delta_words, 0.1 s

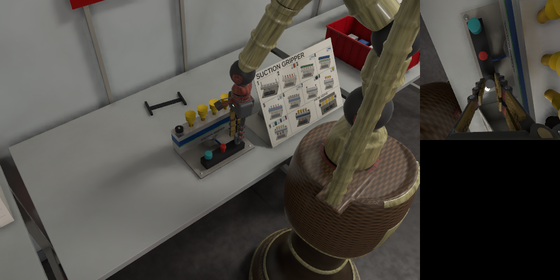R 95 933 917, -1 100 0, -41 0 91, 24. Base. Camera 1018, -1 72 69, 100 1 0

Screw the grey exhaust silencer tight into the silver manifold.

R right 0 tipaway 0 open 21 B500500500
